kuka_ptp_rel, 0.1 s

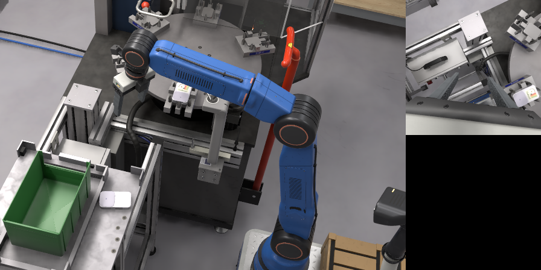R joints 6 7 77 -4 87 28, 901 -156 85, 14 -9 -99, -55 -83 0, 88. Camera 541 1076 1487, 6 -64 -76, -97 -21 10

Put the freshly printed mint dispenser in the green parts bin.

PTP_REL {A1 0.06, A2 -1.05, A3 0.70, A4 -0.86, A5 -0.11, A6 2.99}
GRIP(84.6)
